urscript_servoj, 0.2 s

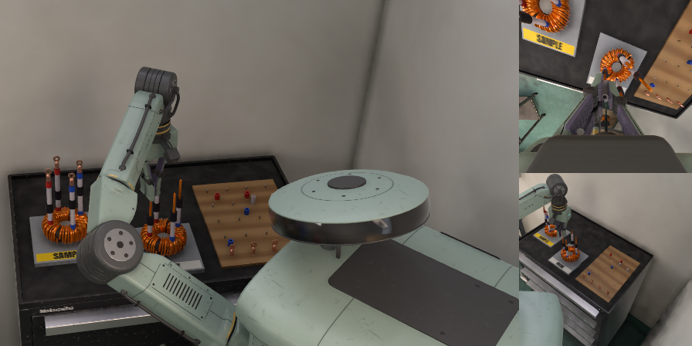R joints -35 120 64 90 -122 -112 -48, 641 -146 170, 0 0 -100, -36 -93 0, 6. Torso joints 619. Base. Camera -288 1022 1244, 41 -72 -56, -83 -56 10
servoj([-0.6037, 2.0883, 1.1165, 1.5687, -2.1316, -1.9590, -0.8380])
rq_move(242)
set_torso([0.619])
set_base([0.000, 0.000, 0.0000])

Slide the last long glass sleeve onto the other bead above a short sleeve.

servoj([-0.6318, 2.0538, 1.1407, 1.6454, -2.1167, -1.9056, -0.8545])
rq_move(255)
set_torso([0.618])
